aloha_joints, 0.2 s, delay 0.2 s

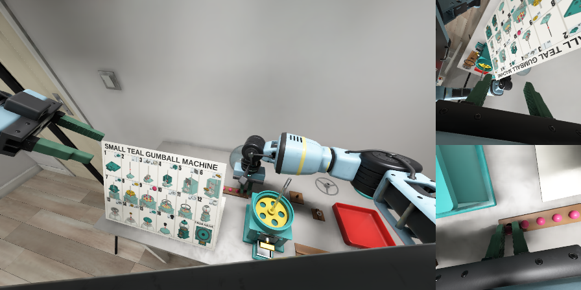R joints 82 34 -89 96 -97 84 -100, 423 -144 36, -17 5 -98, 31 95 0, 15. L joints 126 76 -91 121 130 -71 -34, 359 238 372, 11 -66 -74, 99 17 0, 59. Torso joints 503. Base. Camera 116 -7 575, 74 -6 -67, -8 -100 0
[2.199, 1.334, -1.592, 2.106, 2.273, -1.242, -0.595, 0.54, 1.432, 0.590, -1.550, 1.673, -1.690, 1.468, -1.747, 0.13, 0.503, 0.000, 0.000, 0.000]

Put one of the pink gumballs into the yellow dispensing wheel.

[2.198, 1.334, -1.592, 2.106, 2.273, -1.242, -0.595, 0.54, 1.495, 0.648, -1.508, 1.745, -1.626, 1.541, -1.737, 0.08, 0.503, 0.000, 0.000, 0.000]
